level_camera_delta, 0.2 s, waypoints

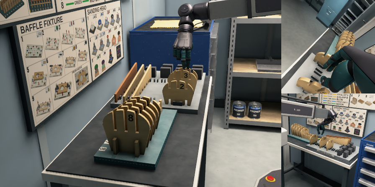R 183 351 1230, 0 100 0, -26 0 -97, 21, tips 15 30 122, 24 65 123, 6 65 123, -8 32 78, -18 32 70. Base. Camera 518, -1 36 93, 100 4 0

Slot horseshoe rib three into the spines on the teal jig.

R504507519501500499500t500500500i500500500m500499500r500500500l501500500 B500500500
